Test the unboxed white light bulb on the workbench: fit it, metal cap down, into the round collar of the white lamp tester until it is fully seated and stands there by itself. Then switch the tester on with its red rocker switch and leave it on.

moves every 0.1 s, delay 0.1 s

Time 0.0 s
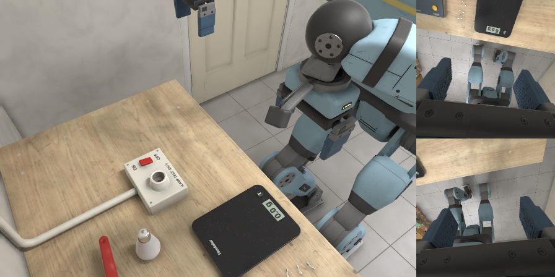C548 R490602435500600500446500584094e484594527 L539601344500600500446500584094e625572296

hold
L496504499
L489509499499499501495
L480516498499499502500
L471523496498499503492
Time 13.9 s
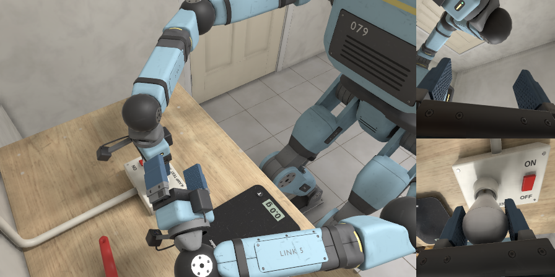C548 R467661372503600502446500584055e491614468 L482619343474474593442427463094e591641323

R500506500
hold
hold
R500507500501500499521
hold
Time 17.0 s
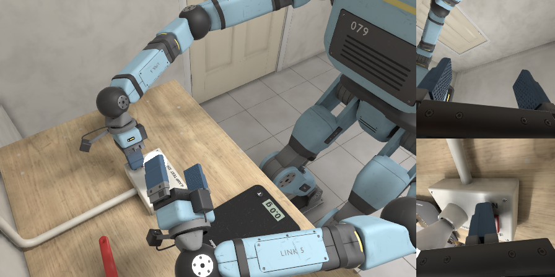C548 R452675384523591465451542576000e487630489 L483620343474473593442427463094e591641323

R494473511
R493468511500500500536
R494471508
R494475506500500500530
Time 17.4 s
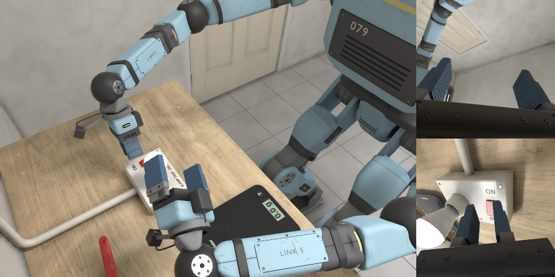C548 R449664388523591464450542576039e485625493 L483619343474474593442427463094e591641323

R495476506
R495477507500500500525
R496479507
R497484507500500500510
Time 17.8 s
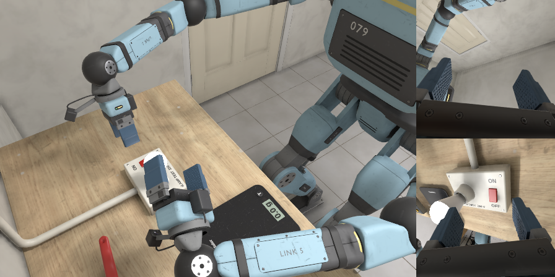C548 R447653391523591464451542576085e484620495 L482619343474473593442427463094e591641323

R497489505
R498494503
hold
hold
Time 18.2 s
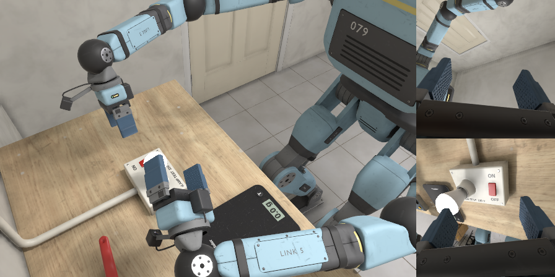C548 R446649393523591464451542576094e484619496 L482619343474473593442427463094e591641323

R500500500
hold
hold
hold
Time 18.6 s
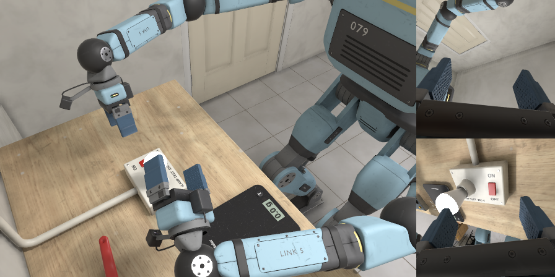C548 R446649393523591464451542576094e484619496 L482619343474473593442427463094e591641323

hold
hold
hold
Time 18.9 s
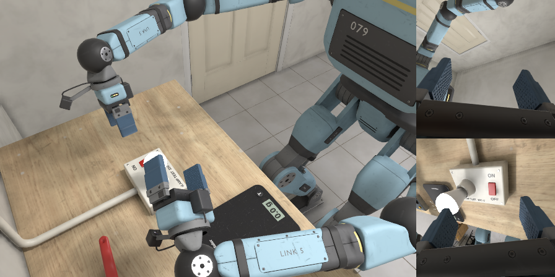C548 R446649393523591464451542576094e484619496 L482619343474473593442427463094e591641323

hold
hold
hold
hold
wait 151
done
